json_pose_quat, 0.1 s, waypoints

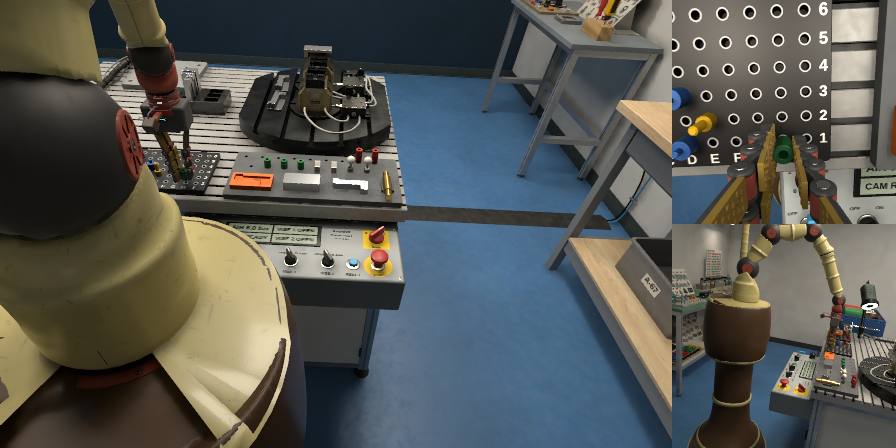R 588 26 949, 0 0 -100, -23 -97 0, 16. Base. Camera -250 -154 1505, 72 -18 -67, -21 -98 4
{"arm": {"position": [0.588, 0.026, 0.949], "rotation": [0.001, 0.993, -0.116, 0.001], "gripper": 0.016}, "base": [0.000, 0.000, 0.000]}

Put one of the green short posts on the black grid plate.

{"arm": {"position": [0.587, 0.027, 0.946], "rotation": [-0.001, 0.993, -0.119, 0.000], "gripper": 0.000}}
